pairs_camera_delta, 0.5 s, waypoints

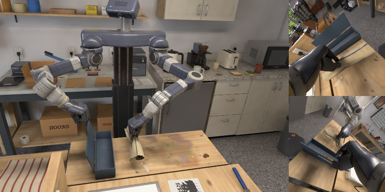R -296 128 966, 4 89 45, 98 -13 17, 5, tips 15 32 125, 16 61 125, 6 44 74, -10 40 66, -22 39 60. L -49 203 1058, -5 90 44, 98 -4 21, 0, tips 14 -39 125, 17 -53 126, 7 -45 63, -10 -43 56, -22 -42 51. Base. Camera 777, 5 -90 -44

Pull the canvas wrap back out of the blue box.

R: position x=+0 y=+0 z=+0 rotation rx=+0.0 ry=+0.0 rz=+0.1 grip=+1 thumb thumb_x=+0 thumb_y=+0 thumb_z=+0 index index_x=+0 index_y=+0 index_z=+0 middle middle_x=-1 middle_y=+0 middle_z=+0 ring ring_x=+0 ring_y=+0 ring_z=+0 little little_x=+1 little_y=-1 little_z=+0 | L: position x=+58 y=+20 z=+23 rotation rx=+0.2 ry=+0.1 rz=-0.2 thumb thumb_x=+1 thumb_y=-14 thumb_z=-4 index index_x=+1 index_y=+13 index_z=-4 middle middle_x=+0 middle_y=+0 middle_z=+0 ring ring_x=+0 ring_y=+0 ring_z=-1 little little_x=+0 little_y=+0 little_z=+0 | base forward=+0 left=+0 turn_left=+0.0
